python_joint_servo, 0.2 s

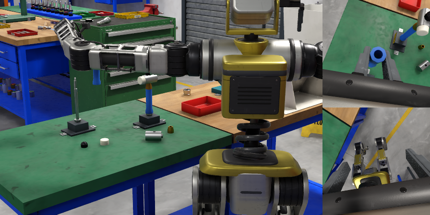R joints 120 36 -71 105 -54 115 -97, 316 -129 413, 0 0 -100, 0 -100 0, 110. L joints 89 87 -78 65 -58 80 -64, 444 553 250, 50 -44 -75, -67 -75 -1, 24. Torso joints 403. Base. Camera -1504 145 689, 95 8 -30, 8 -100 -1
right.servo_j([2.087, 0.620, -1.238, 1.839, -0.937, 2.012, -1.701])
right.gripper.move(0.110)
left.servo_j([1.552, 1.519, -1.367, 1.138, -1.005, 1.405, -1.116])
left.gripper.move(0.024)
torso.move(0.403)
base.move(0.000, 0.000, 0.000)

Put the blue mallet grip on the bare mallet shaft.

left.servo_j([1.604, 1.566, -1.304, 1.100, -1.060, 1.484, -1.067])
left.gripper.move(0.000)
